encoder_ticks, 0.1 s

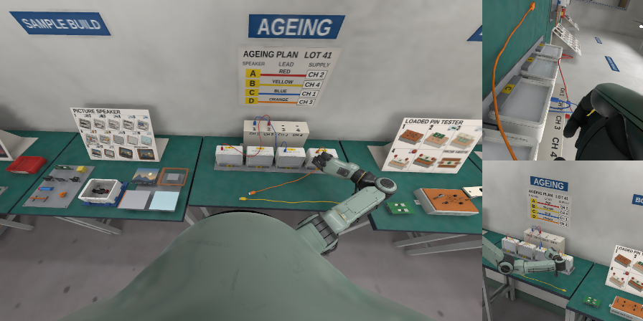R joints 63 36 59 80 -103 -152, 571 -412 929, 92 4 -39, 4 98 21, 18, tips 22 31 129, 23 82 130, 8 52 89, -13 49 79. Torso joints 605. Base. Camera 103 -2 1575, 58 -1 -82, -2 -100 0
2761,2462,2721,2962,878,314,18,22,31,129,23,82,130,8,52,89,-13,49,79,605,0,0,2048

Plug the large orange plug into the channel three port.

2755,2436,2789,2938,886,370,16,22,31,128,23,81,130,8,52,89,-13,48,79,605,0,0,2048
